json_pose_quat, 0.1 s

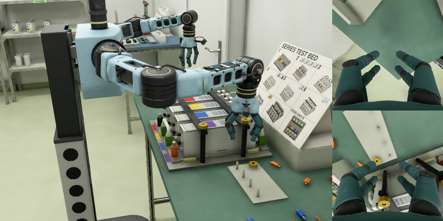R 464 -393 138, -2 1 -100, -93 38 2, 47, tips 19 -32 131, 19 31 131, -19 30 131, -19 -31 131. L 480 308 197, -1 3 -100, -67 -74 -1, 33, tips 19 25 131, 19 -25 131, -19 -25 132, -19 25 131. Base. Camera 30 -1315 645, 18 90 -39, 98 -21 -3
{"right": {"position": [0.464, -0.393, 0.138], "rotation": [0.004, 0.557, -0.830, -0.010], "gripper": 0.047, "thumb": [0.019, -0.032, 0.131], "index": [0.019, 0.031, 0.131], "middle": [-0.019, 0.030, 0.131], "ring": [-0.019, -0.031, 0.131]}, "left": {"position": [0.480, 0.308, 0.197], "rotation": [0.010, -0.933, 0.360, 0.009], "gripper": 0.033, "thumb": [0.019, 0.025, 0.131], "index": [0.019, -0.025, 0.131], "middle": [-0.019, -0.025, 0.132], "ring": [-0.019, 0.025, 0.131]}, "base": [0.000, 0.000, 0.000]}

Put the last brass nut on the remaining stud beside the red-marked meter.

{"right": {"position": [0.501, -0.408, 0.090], "rotation": [0.000, 0.603, -0.798, 0.000], "gripper": 0.046, "middle": [-0.019, 0.031, 0.131]}, "left": {"position": [0.481, 0.308, 0.197], "rotation": [0.010, -0.933, 0.360, 0.010], "gripper": 0.034, "ring": [-0.019, 0.024, 0.131]}}
